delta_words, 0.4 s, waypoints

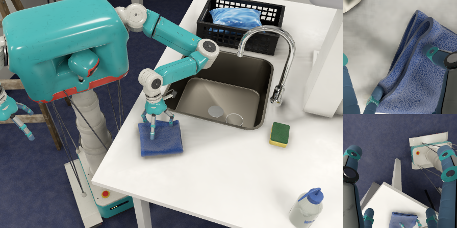R -481 759 620, 0 100 1, 46 0 89, 126, tips 0 -73 123, 72 0 123, 0 72 123, -72 0 123. L -54 1000 842, 11 99 -12, 97 -13 -21, 83, tips 0 50 123, 97 0 108, 0 -46 123, -93 0 111. Camera 1923, 0 75 67, 100 0 0

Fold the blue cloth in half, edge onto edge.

R right 0 L near 1 tipaway 0 open 6t500499500i499500501m500494500r499500499
